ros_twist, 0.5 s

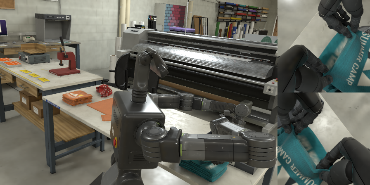R 404 -17 123, -26 49 -83, 83 -34 -45, 0, tips 7 36 124, 21 48 125, 4 55 127, -13 47 122, -27 49 110. L 498 57 122, -36 42 -83, 0 89 45, 0, tips 20 -39 124, 21 -55 127, 3 -51 125, -13 -47 121, -28 -49 109. Base. Camera -230 -948 778, 23 92 -31, 97 -23 6

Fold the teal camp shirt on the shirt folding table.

right_twist: {linear: {x: -0.012, y: 0.018, z: 0.041}, angular: {x: 0.08, y: 0.04, z: 0.00}}
right_gripper: {position: 0.000}
right_thumb: {thumb_x: 0.000, thumb_y: 0.000, thumb_z: 0.000}
right_index: {index_x: 0.000, index_y: 0.000, index_z: 0.000}
right_middle: {middle_x: 0.000, middle_y: 0.000, middle_z: 0.000}
right_ring: {ring_x: 0.000, ring_y: 0.000, ring_z: 0.000}
right_little: {little_x: 0.000, little_y: 0.000, little_z: 0.000}
left_twist: {linear: {x: -0.015, y: 0.017, z: 0.032}, angular: {x: 0.06, y: 0.04, z: 0.00}}
left_gripper: {position: 0.000}
left_thumb: {thumb_x: 0.000, thumb_y: 0.000, thumb_z: 0.000}
left_index: {index_x: 0.000, index_y: 0.000, index_z: 0.000}
left_middle: {middle_x: 0.000, middle_y: 0.000, middle_z: 0.000}
left_ring: {ring_x: 0.000, ring_y: 0.000, ring_z: 0.000}
left_little: {little_x: 0.000, little_y: 0.000, little_z: 0.000}
cmd_vel: {linear: {x: 0.000, y: 0.000}, angular: {z: 0.000}}
